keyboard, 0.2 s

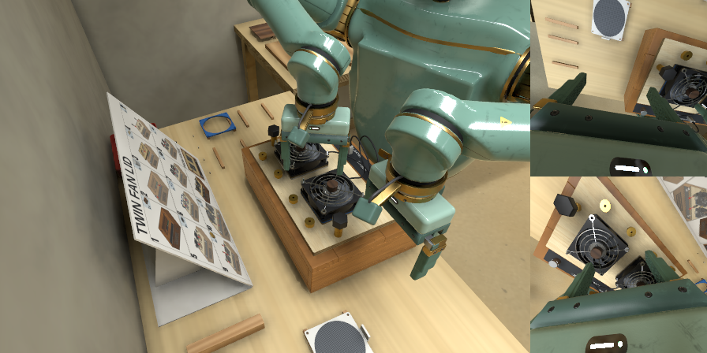R 62 469 487, 0 100 0, -98 0 19, 90. L 164 460 307, 0 100 0, -39 0 92, 107. Base. Camera 660, -5 71 70, 100 6 0

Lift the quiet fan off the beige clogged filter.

R> d16 f2 s10 e23 z10
